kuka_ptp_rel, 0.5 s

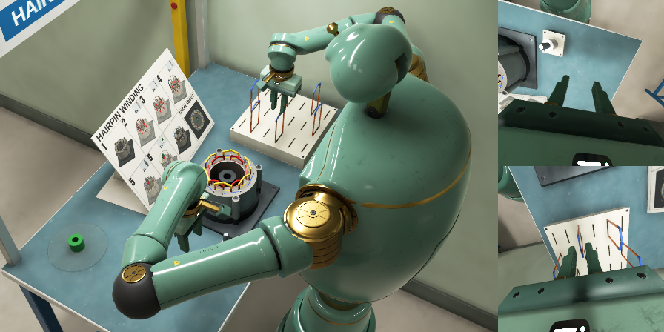R joints 62 68 -75 115 -135 100 -76, 377 -335 187, 0 1 -100, 100 2 0, 18. L joints 86 54 -98 130 110 -99 107, 328 206 221, -1 0 -100, 0 100 0, 44. Torso joints 497. Base. Camera -148 823 1334, 31 -59 -74, -87 -49 2

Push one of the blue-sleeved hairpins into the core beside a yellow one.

R: PTP_REL {A1 -0.22, A2 1.34, A3 0.07, A4 -0.50, A5 0.74, A6 -0.39, A7 -1.01}
L: PTP_REL {A1 0.05, A2 -0.10, A3 -0.03, A4 0.07, A5 0.02, A6 -0.05, A7 0.19}
